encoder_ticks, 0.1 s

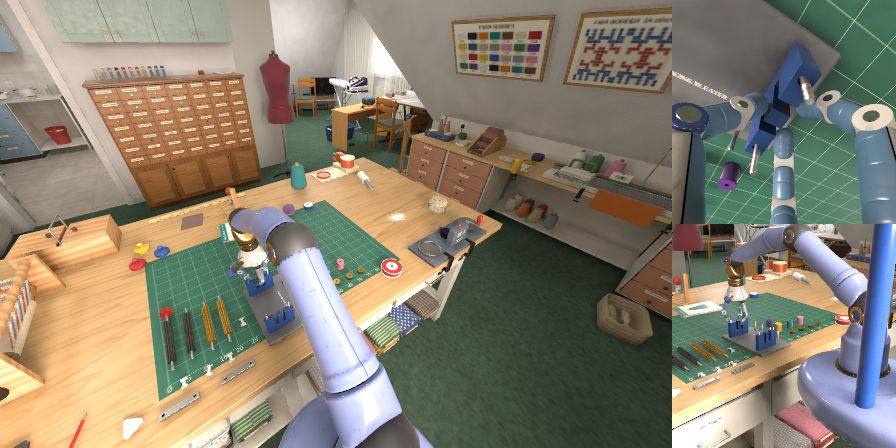R joints 3 55 12 62 -11 64 5, 660 33 77, 0 0 -100, 100 7 0, 26, tips 0 -23 145, 17 10 144, -18 10 144. Torso joints 591. Camera 14 106 750, 68 -42 -60, -52 -85 0
2080,2670,2183,2752,1926,2780,2103,26,0,-23,145,17,10,144,-18,10,144,591

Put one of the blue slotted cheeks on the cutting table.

2080,2674,2183,2754,1925,2774,2103,40,0,-28,147,25,14,147,-24,14,146,591
